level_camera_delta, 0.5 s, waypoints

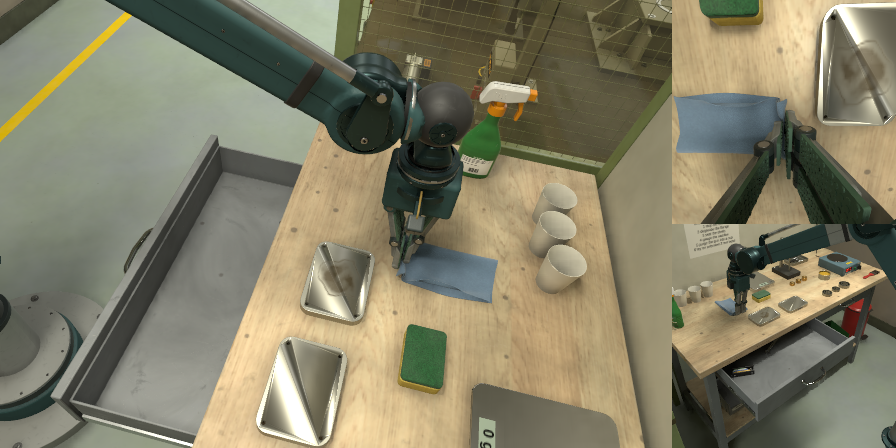R 186 685 502, 4 100 -1, -97 4 25, 3. Camera 870, 7 78 63, 100 -9 0

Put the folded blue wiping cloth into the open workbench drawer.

R530301493501500505497
